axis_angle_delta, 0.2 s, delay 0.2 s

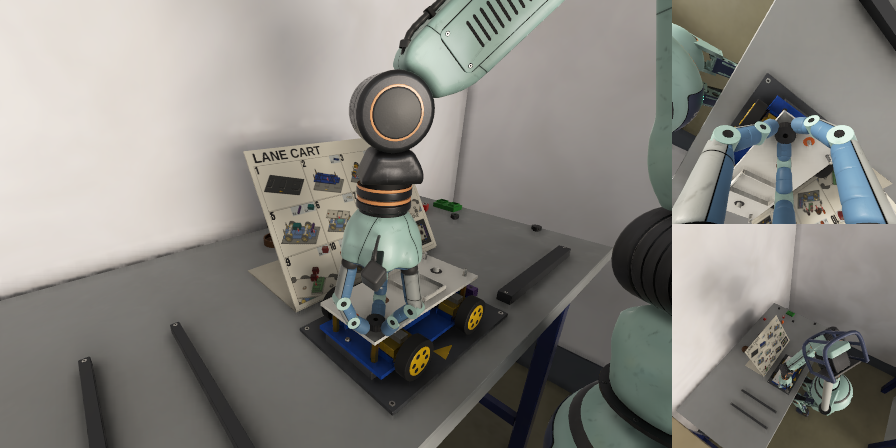R 212 226 93, 0 0 -100, 99 15 0, 19, tips 0 -15 146, 16 9 146, -16 9 146. Base. Camera -20 488 360, 71 -60 -37, -64 -77 0

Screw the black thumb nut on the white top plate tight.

position: 0.0 0.2 0.0; rotation: 0.01 0.00 -1.00 54.6; gripper: 0.4; thumb: 0.0 1.1 -0.6; index: -1.6 -0.8 -0.9; middle: 1.4 -0.9 -0.8
